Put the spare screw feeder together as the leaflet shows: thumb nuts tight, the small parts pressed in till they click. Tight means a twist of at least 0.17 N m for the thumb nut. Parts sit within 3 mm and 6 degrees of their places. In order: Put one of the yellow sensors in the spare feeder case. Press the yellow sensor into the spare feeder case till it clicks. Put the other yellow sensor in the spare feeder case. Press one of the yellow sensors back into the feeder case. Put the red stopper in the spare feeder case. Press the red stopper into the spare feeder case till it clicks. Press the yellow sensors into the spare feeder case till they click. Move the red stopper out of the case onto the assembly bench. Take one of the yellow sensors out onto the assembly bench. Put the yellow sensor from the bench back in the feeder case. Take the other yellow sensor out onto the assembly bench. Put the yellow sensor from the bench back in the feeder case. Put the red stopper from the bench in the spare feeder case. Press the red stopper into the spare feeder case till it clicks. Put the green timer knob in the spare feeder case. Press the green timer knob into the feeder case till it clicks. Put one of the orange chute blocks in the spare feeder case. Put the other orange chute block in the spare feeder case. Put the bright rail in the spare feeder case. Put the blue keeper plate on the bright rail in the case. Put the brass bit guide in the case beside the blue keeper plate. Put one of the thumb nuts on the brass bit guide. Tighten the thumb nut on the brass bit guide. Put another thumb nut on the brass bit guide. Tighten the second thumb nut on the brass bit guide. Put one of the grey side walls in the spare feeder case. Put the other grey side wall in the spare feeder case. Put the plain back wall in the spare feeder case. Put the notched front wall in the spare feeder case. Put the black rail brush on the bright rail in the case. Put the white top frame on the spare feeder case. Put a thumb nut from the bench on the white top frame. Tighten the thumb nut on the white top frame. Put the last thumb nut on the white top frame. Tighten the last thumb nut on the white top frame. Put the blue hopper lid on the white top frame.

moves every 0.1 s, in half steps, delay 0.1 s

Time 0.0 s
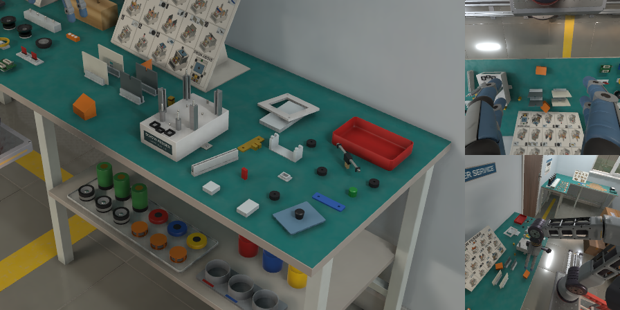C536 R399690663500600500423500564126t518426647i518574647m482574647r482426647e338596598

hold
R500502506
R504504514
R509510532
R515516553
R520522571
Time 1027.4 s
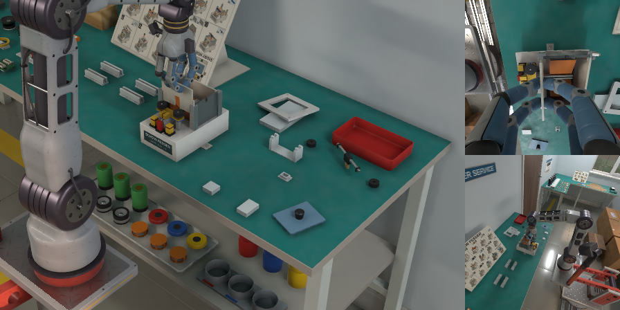C536 R472731641499600499566502575000t518492644i518506644m482507644r482493644e420645567

R499520501
R500516500
R501512501
R501506501
hold
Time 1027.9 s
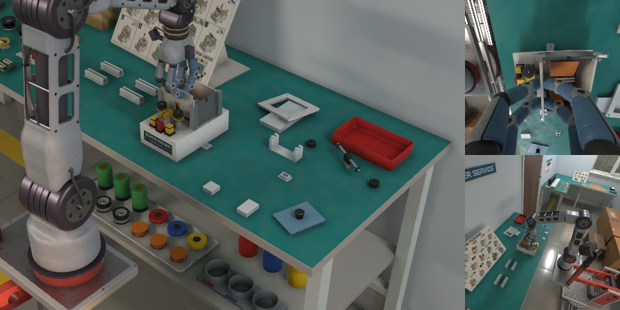C536 R472735641499600499566502575000t518492644i518506644m482507644r482493644e421645568

hold
R501502499
R500506497
R499510499
R499514499
R500516500
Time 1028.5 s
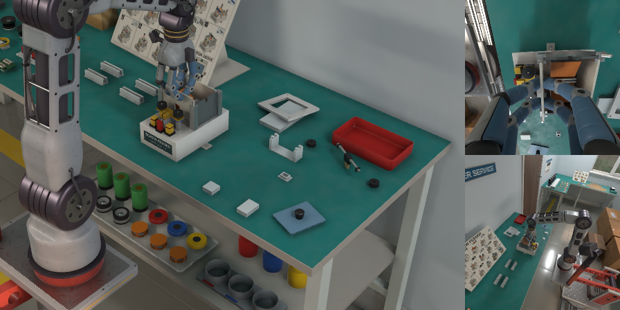C536 R472737641499600499566502575000t518493644i518506644m482507644r482493644e421645568

R501516499
R500512500
R500508500
hold
hold
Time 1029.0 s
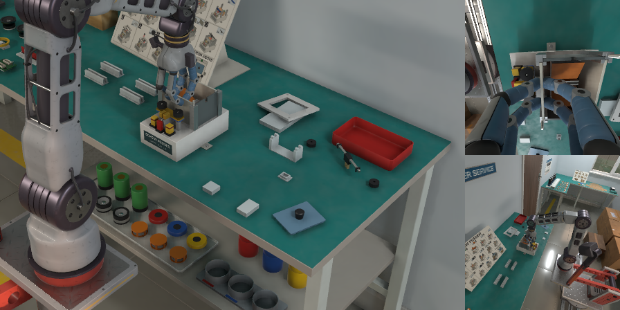C536 R472740641499600499566502575000t518492644i518506644m482507644r482493644e421645569

hold
R500504500
R500506500
R500508500
R500508500
hold
R500506500
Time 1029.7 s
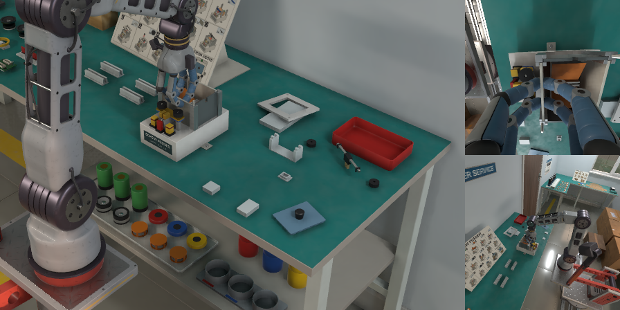C536 R472741641499600499566502575000t518493644i518506644m482507644r482493644e422645569

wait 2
Rt500508496i500488494m500487493r500514493
Rt500500501i500499500m500499500r500501500
Rt500499500i500501500m500501500r500499500
hold
Rt500500499
Rt500499500i500501500m500501500r500500499
Rt500499500
hold
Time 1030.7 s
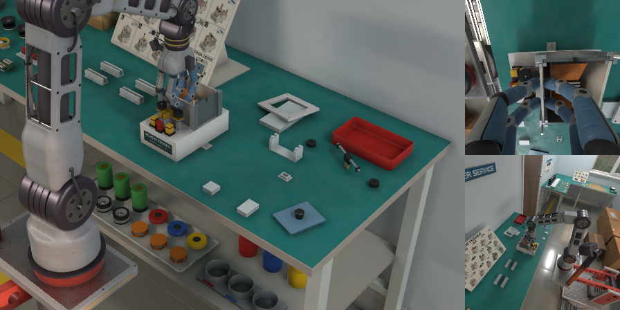C536 R472742641499600499566502575004t518490645i518509644m482510645r482491644e422645569

hold
R500490500t500501500i500499500m500499500
R501476501t500500499i500501500m500500499r500499501
R508454499
R520440496t500499500m500501500
R545440489500504500500t500497501i500503500m500504501r500497500
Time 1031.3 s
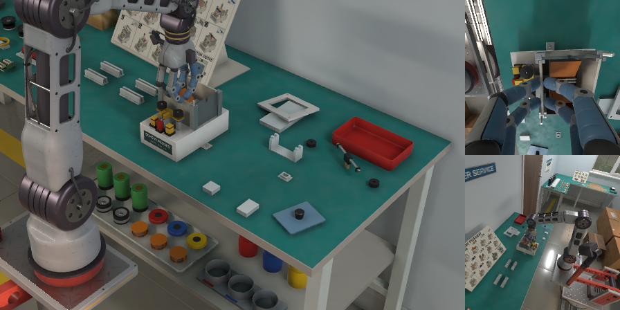C536 R474734640499600499566502575005t518490644i518510644m482510644r482490645e421645568

R570456484500508500500t500495502i500505501m500506502r500495501
R591480482500512500500t500494502i500506502m500506502r500494502
R601498477501514499500i500505502m500505502
R606508477501516499500t500496501i500504502m500504501r500496501
R608508475500516497500
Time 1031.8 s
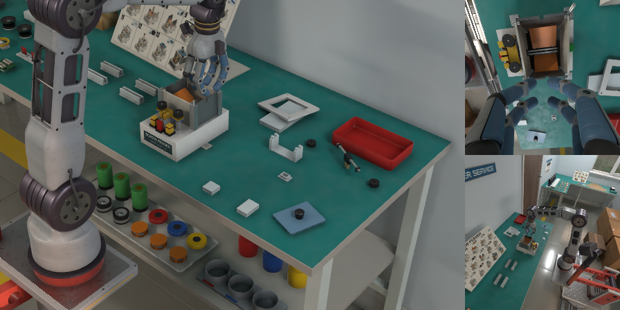C536 R495729635499600500573501568018t518483646i518517646m482517646r482483646e429646572

R608510478500516497500t500498500i500503500m500503500r500497500
R606508477500516497500
R606506477501516499500t500498500i500502500m500502500r500498500
R606506477500516497500i500502500r500498500
R605508475500516497500m500501500
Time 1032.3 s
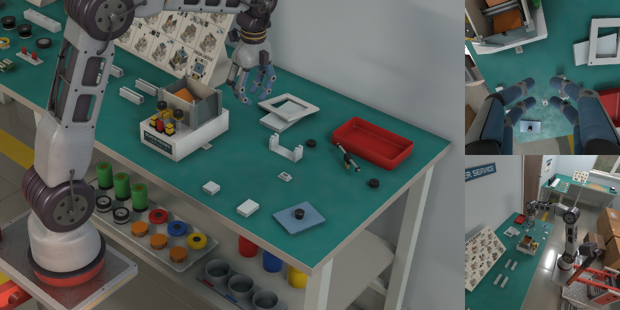C536 R522731629499600500582500557024t518480647i518520647m482520647r482480647e444651578

R603512477500516497500m500501500
R603518477501516499500
R602526478500514500500
R601530477500514500500
R601532477499514499500
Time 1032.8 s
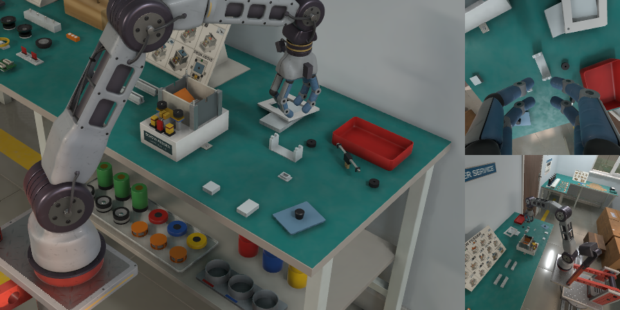C536 R548735623499600500589500546025t518479647i518521647m482521647r482479647e464660582

R599530476500514497500
R598532477499514499500
R595536477501514499500
R588546482500514500500
R566556483
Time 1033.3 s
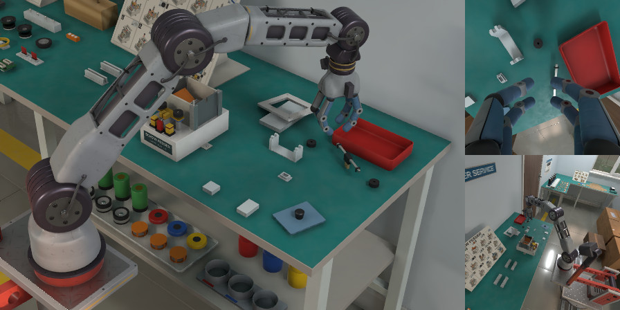C536 R571744617500600500594500535026t518479647i518521647m482521647r482479647e483675584

R541566490
R519554493500500497500
R511538496
R506516500
hold
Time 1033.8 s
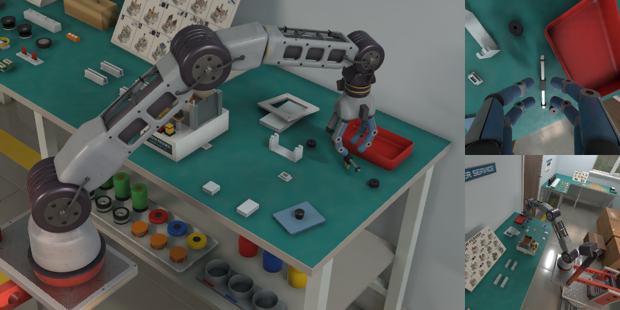C536 R578756615500600500594500533026t518479647i518521647m482521647r482479647e489681584

hold
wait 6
R500502500
R500506500t500501500i500499500m500499500r500501500
R500512500
R500516500t500502500m500498500r500502500
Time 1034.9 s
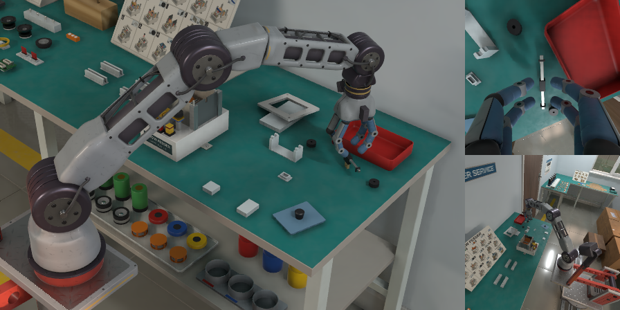C536 R578756615500600500594500533025t518480647i518520646m482521647r482479647e489681584

R500522500t500503499i500496499m500496499r500504499
R500524500t500508498i500489497m500489497r500511497
R500524500t500501500i500498500m500498500r500502500
R501520499t500504499i500495498m500494498r500506498
R500514500t500497501i500504502m500504502r500496502
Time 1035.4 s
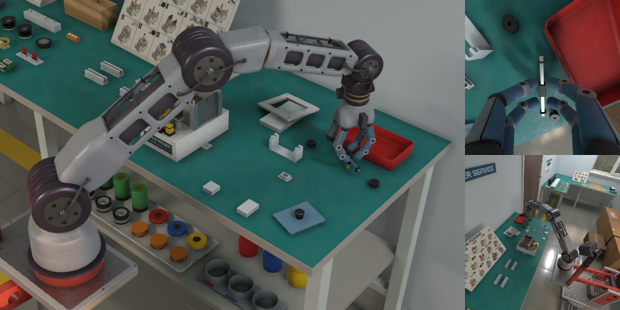C536 R578762615500600500594500533013t518485646i518514645m482514645r482486645e490682584

R501508501t500498501m500503501
Ri500503502
R500502500
hold
hold
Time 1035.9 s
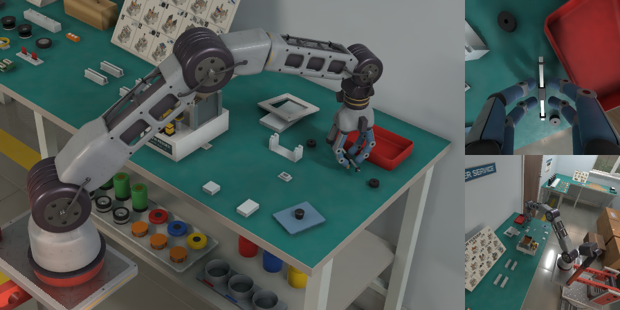C536 R578763615500600500594500533018t518483647i518517647m482517646r482483647e490682585

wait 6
Rt500503500i500498500m500498500r500503500
R500502500t500504499i500494498m500495499r500506498
Rt500501500i500498500m500500501r500501500
Rt500501500m500499500r500501500
Ri500500501
Rt500504500i500496500m500496500r500504500
Rt500505500i500495500m500496500r500505500
Ri500494500m500496500r500505500
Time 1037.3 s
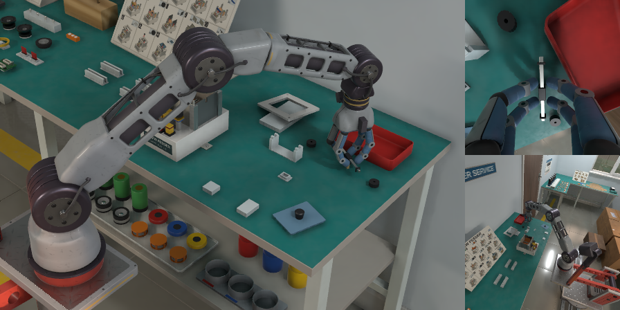C536 R578763615500600500594500533009t518488646i518512647m482513646r482488647e490682585

Rt500505500i500495500m500495500r500505500
Rt501500500i500499500m500495500r500505500
Rt500503498i500495497m500496498r500504498
Rt500509496i500485493m500488494r500513494
Rt500515493i500478489m500481490r500521489
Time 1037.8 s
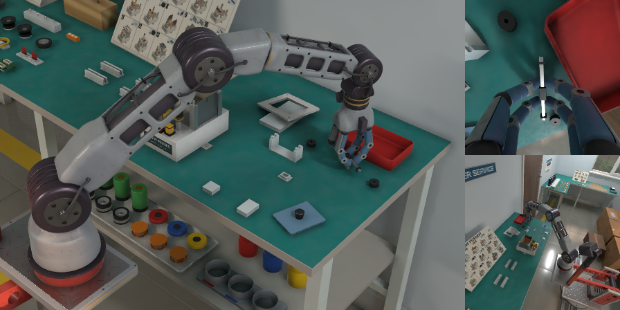C536 R578763615500600500594500533003t519490646i518509647m482510647r482491647e490682585

Rt500516492i500477488m500479489r500522488
hold
Rt500510495i500484492m500485493r500515492
Rr500514493
Rm500486493
Ri500484493
hold
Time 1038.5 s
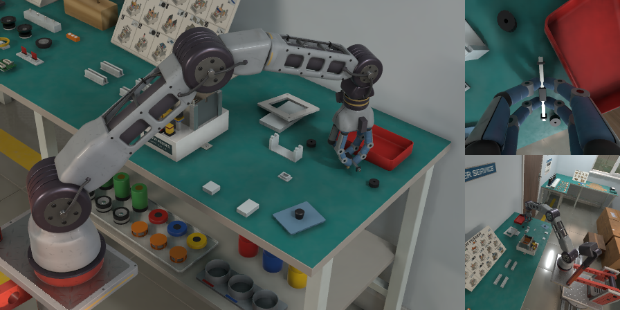C536 R578763615500600500594500533001t519491646i518508646m482509646r482492646e490682585

hold
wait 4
R500492500
R500480500
R494460500
R487444502500496500500
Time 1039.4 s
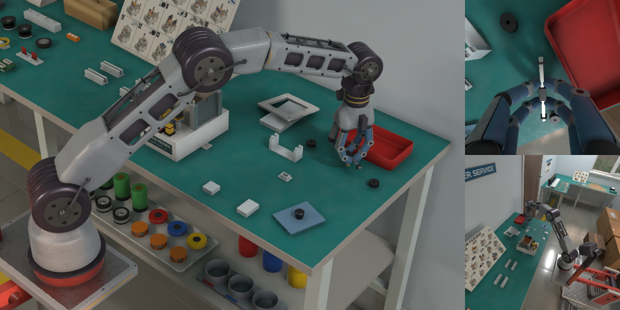C536 R577760615500600500594500533001t519491646i518508647m482509646r482492646e489681584

R478428504500492500500
R468422509501490501500
R460424512501488501500
R451432513500488500500
R439450515499488501500
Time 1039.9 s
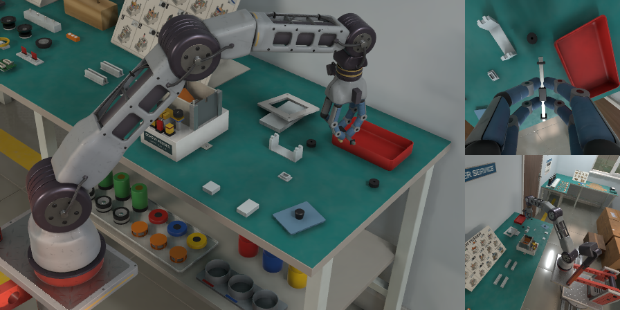C536 R569742617500600501591499541001t519491646i518508646m482509646r482492646e481673583

R427466519499488501500
R418478521499488501500
R415476518500488500500
R413476519501488501500
R415476518500488503500t500512494i500482491m500484492r500517491
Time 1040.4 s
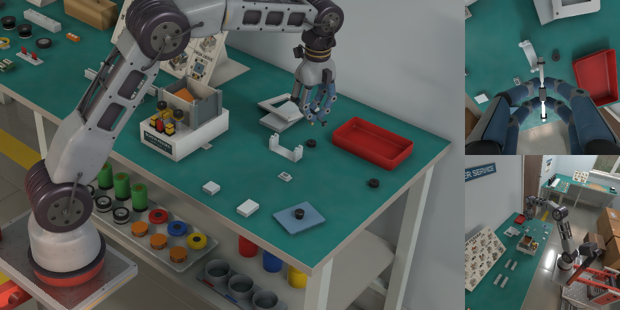C536 R549735622500600500586500551001t519491646i518508646m482509646r482492646e464661582

R415478518500486503500t500513493i500480489m500482491r500519489
R416480516500486500500t500515493i500477488m500480490r500521489
R417478518500488500500t500512494i500481490m500483492r500518491
R418476521499488501500t500511495i500483492m500485493r500515493
R418476521500488503500
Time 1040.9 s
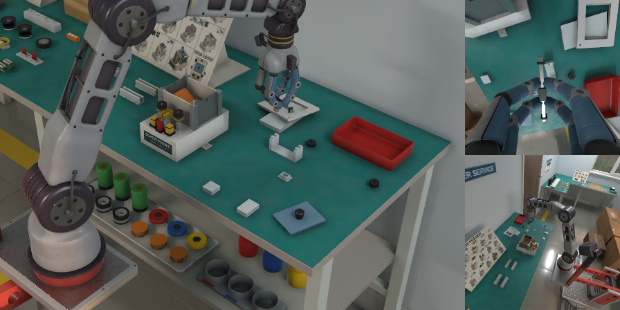C536 R528729627500600500580500560000t519492646i518508646m482509646r482492646e448653579

R416478519500488503500t500510496i501484493m501486494r501514493
R418480521500488503500
R419482525499488501500
R421488529500488500500
R420494533501490501500
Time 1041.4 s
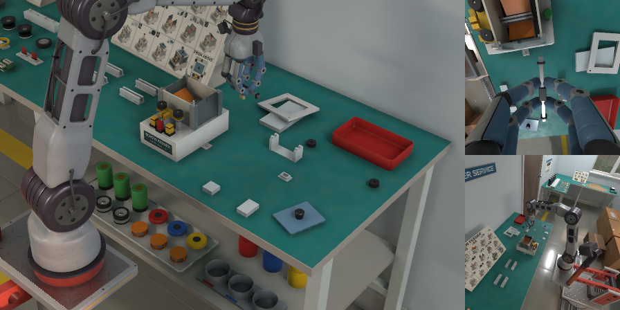C536 R508725633499600500573501568001t519491646i518508647m482509646r482492646e435648575

R420500536501492501500
R420500539501492501500
R420500539500492500500t499511495i501484492m501486494r501515493
R420504539499492501500i501484492m501486494r501515493
R427514537499494501500i501484492m501486494
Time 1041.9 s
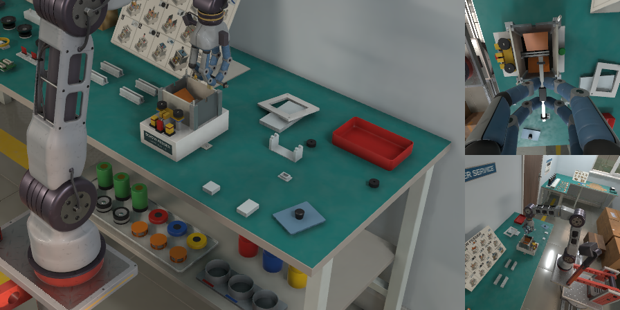C536 R488725643499600500568501573001t518492646i518508646m482509646r482492646e427646573

R440528535501496501500i501483492m501485493
R462544525t500511494i501483492m501485493
R480554514t500511495i501484493m501486494r501514493
R493546505
R499530501t500511495i501483492m501485493r501516493
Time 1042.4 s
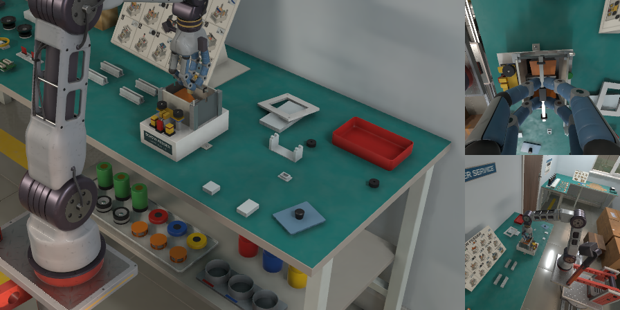C536 R479735649499600500567501574001t518492646i518508647m482509646r482492646e426647575

R500514500t500510495i501484492m501486493r501514493
hold
hold
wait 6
R501500501497500503500
R503502503498500506500
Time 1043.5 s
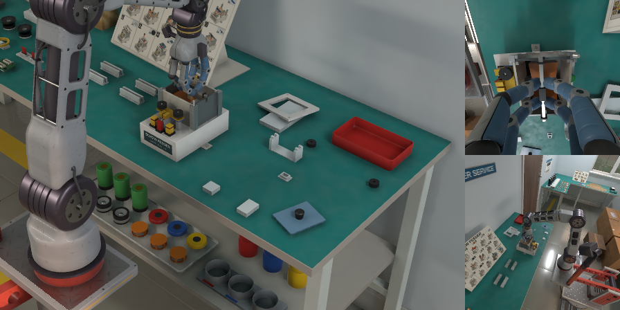C536 R479737649499600500567501574001t518491646i518508646m482509646r482492646e427647576

R503504503498500506500
R501504501
R501506501
R500508500
R500508500
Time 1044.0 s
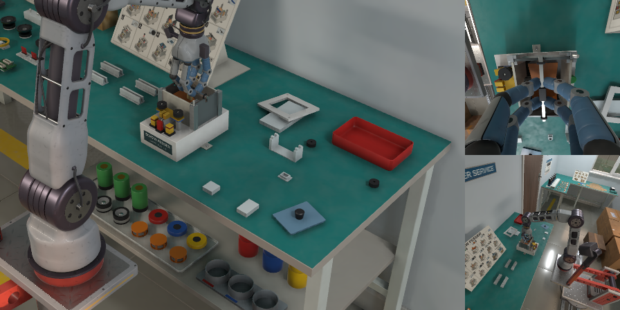C536 R479738649496600499567504574001t518491646i518508646m482509646r482492646e428647578

R500506500
hold
hold
R500500500
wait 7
R500502500
R500504500
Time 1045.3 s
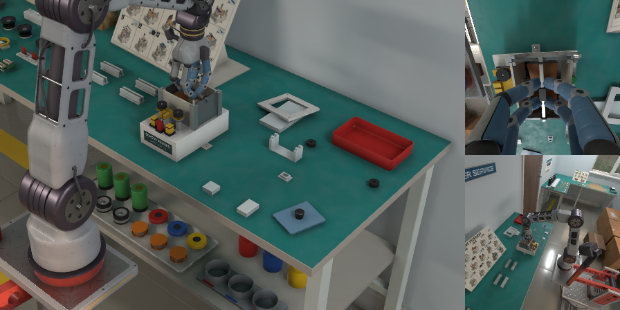C536 R479739649496600499567504574001t518491646i518508646m482509646r482492646e428647578

R500506500
R500508500
R499508501
R500506503
hold
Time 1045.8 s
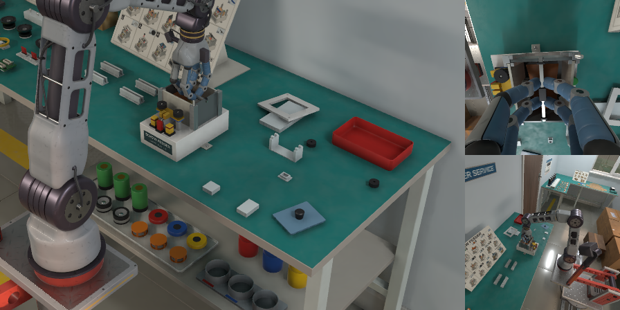C536 R479741649496600499567504574001t518491646i518508646m482509646r482492646e429648578

R500502500
Rt500511495m500487495
hold
hold
Rt500506497i500492496m500493497r500507497
Rt500499500i500499500m500499500r500500501
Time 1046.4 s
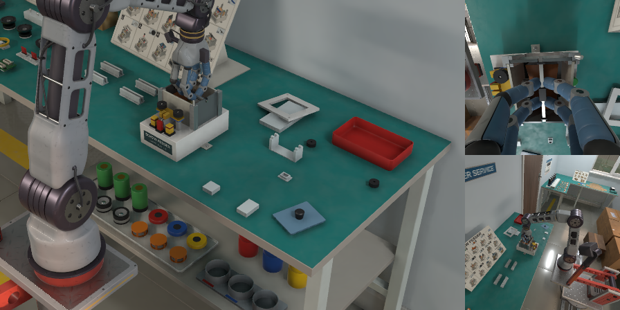C536 R479741649496600499567504574001t518491646i518508646m482509646r482492646e429648578

Ri500501500m500501500r500499500
hold
Rt500499500i500501500m500501500r500499500
Rr500499500
Rt500497500i500502500m500502500r500497500
Rm500502499
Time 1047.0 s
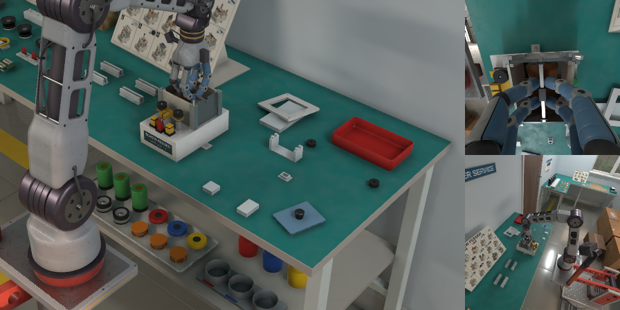C536 R479741649496600499567504574006t518488646i518511647m482512646r482489646e429648578

Rt500499500
Ri500503500m500501500r500498500
Rt500499500
Rm500501501
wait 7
R500496500
R500492500
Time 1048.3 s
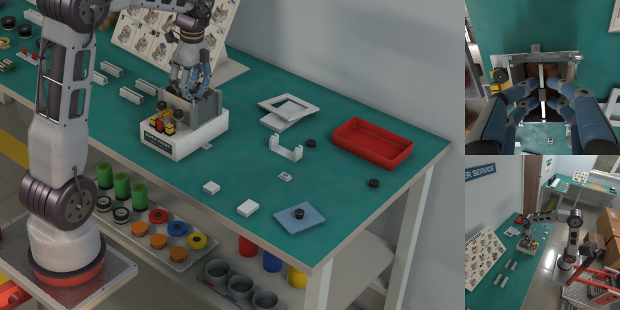C536 R479741649496600499567504574012t518486646i518514647m482514646r482487646e429648578

R500484500
R500478500t500498500i500502500m500502500r500497500
R501474499t500497500m500503500
R501478499500500497500t500498500m500502500
R503484497501498496500t500496500i500504500m500504500r500496500
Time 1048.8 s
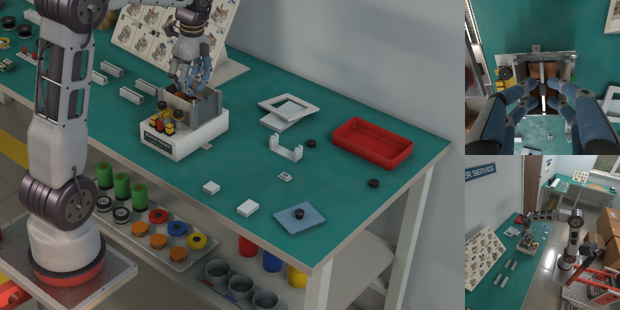C536 R480736649496600499567503574016t518484646i518516647m482516646r482484646e428647577

R504488496t500498500i500502500m500502500r500498500
R507488495503498497500t500496500i500505500m500505500r500495500
R507490495t500499500i500502500m500502500r500498500
R505490494501498496500t500496500i500505500m500505500r500495500
R507494493t500498500i500502500m500502500r500498500
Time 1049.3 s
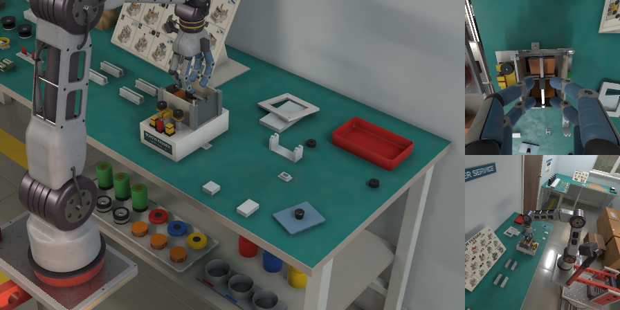C536 R481733648499600500566500575025t518480646i518521647m482521647r482479646e426647575

R508496491t500495500i500505500m500505500r500495500
R511500491t500498500i500502500m500501500r500499500
R509500492t500496500i500504500m500504500r500496500
R509500492t500499500i500502500m500502500r500498500
R509500492t500496500i500505500m500505500r500495500
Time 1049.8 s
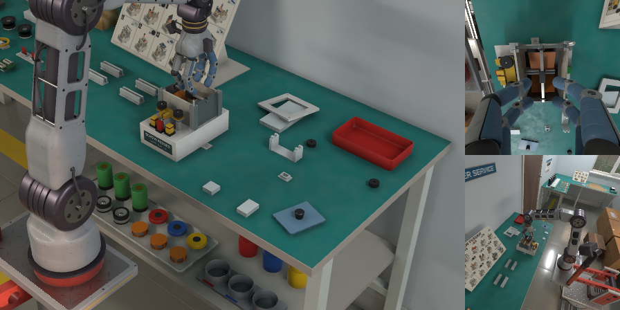C536 R483733646500600500566500576035t518474647i518525647m482525647r482475646e426646574

R509500492t500499500i500502500m500502500r500498500
R509500492t500496500i500504500m500504500r500496500
R509500492t500498500i500501500m500501500r500499500
R509500492t500495500i500504500m500504500r500496500
R508500494t500499500i500501500m500501500r500499500
